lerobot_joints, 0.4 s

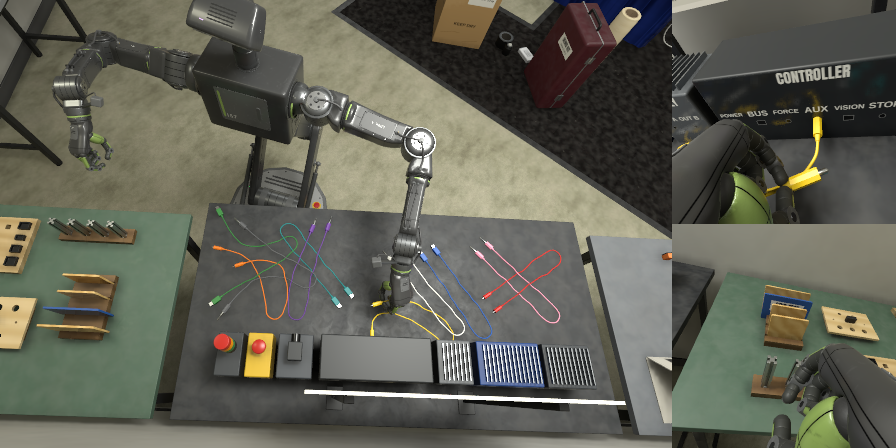R joints -46 74 66 129 91 -69 37, 360 -347 231, 4 38 -93, 100 -7 1, 4, tips 17 33 106, 18 61 108, 6 44 74, -10 40 66, -21 39 59. L joints 68 87 -87 83 82 -30 48, 485 575 71, 24 -30 -92, -78 -63 0, 0, tips 17 -37 106, 19 -53 107, 6 -45 63, -10 -42 57, -22 -42 51. Torso joints 411. Base. Camera 783 442 1258, -40 -6 -92, -28 96 6
{"right_j1.pos": -45.7, "right_j2.pos": 73.9, "right_j3.pos": 66.0, "right_j4.pos": 129.0, "right_j5.pos": 90.6, "right_j6.pos": -69.0, "right_j7.pos": 37.3, "right_grip.pos": 4, "right_thumb_x.pos": 17.2, "right_thumb_y.pos": 33.3, "right_thumb_z.pos": 106.4, "right_index_x.pos": 18.1, "right_index_y.pos": 60.9, "right_index_z.pos": 107.9, "right_middle_x.pos": 6.3, "right_middle_y.pos": 43.6, "right_middle_z.pos": 74.1, "right_ring_x.pos": -9.8, "right_ring_y.pos": 40.1, "right_ring_z.pos": 66.0, "right_little_x.pos": -21.5, "right_little_y.pos": 39.2, "right_little_z.pos": 59.4, "left_j1.pos": 68.4, "left_j2.pos": 87.4, "left_j3.pos": -86.8, "left_j4.pos": 82.8, "left_j5.pos": 82.3, "left_j6.pos": -29.8, "left_j7.pos": 47.8, "left_grip.pos": 0, "left_thumb_x.pos": 17.3, "left_thumb_y.pos": -37.5, "left_thumb_z.pos": 106.1, "left_index_x.pos": 19.0, "left_index_y.pos": -53.0, "left_index_z.pos": 107.4, "left_middle_x.pos": 6.4, "left_middle_y.pos": -44.6, "left_middle_z.pos": 63.4, "left_ring_x.pos": -10.2, "left_ring_y.pos": -41.7, "left_ring_z.pos": 56.7, "left_little_x.pos": -21.9, "left_little_y.pos": -41.5, "left_little_z.pos": 51.5, "t1.pos": 411.4, "forward.pos": 0.0, "left.pos": 0.0, "turn_left.pos": 0.0}

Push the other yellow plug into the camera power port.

{"right_j1.pos": -45.7, "right_j2.pos": 73.9, "right_j3.pos": 66.0, "right_j4.pos": 129.0, "right_j5.pos": 90.6, "right_j6.pos": -69.0, "right_j7.pos": 37.3, "right_grip.pos": 4, "right_thumb_x.pos": 17.2, "right_thumb_y.pos": 33.2, "right_thumb_z.pos": 106.4, "right_index_x.pos": 18.0, "right_index_y.pos": 61.0, "right_index_z.pos": 108.0, "right_middle_x.pos": 6.2, "right_middle_y.pos": 43.6, "right_middle_z.pos": 74.0, "right_ring_x.pos": -9.9, "right_ring_y.pos": 40.3, "right_ring_z.pos": 65.5, "right_little_x.pos": -21.3, "right_little_y.pos": 39.2, "right_little_z.pos": 59.5, "left_j1.pos": 69.6, "left_j2.pos": 83.1, "left_j3.pos": -83.8, "left_j4.pos": 98.4, "left_j5.pos": 46.9, "left_j6.pos": -51.5, "left_j7.pos": 99.4, "left_grip.pos": 0, "left_thumb_x.pos": 18.3, "left_thumb_y.pos": -46.5, "left_thumb_z.pos": 101.1, "left_index_x.pos": 21.0, "left_index_y.pos": -44.0, "left_index_z.pos": 102.4, "left_middle_x.pos": 6.4, "left_middle_y.pos": -44.8, "left_middle_z.pos": 62.4, "left_ring_x.pos": -10.6, "left_ring_y.pos": -42.1, "left_ring_z.pos": 56.5, "left_little_x.pos": -21.6, "left_little_y.pos": -41.9, "left_little_z.pos": 51.1, "t1.pos": 411.4, "forward.pos": 0.1, "left.pos": -0.1, "turn_left.pos": 0.0}
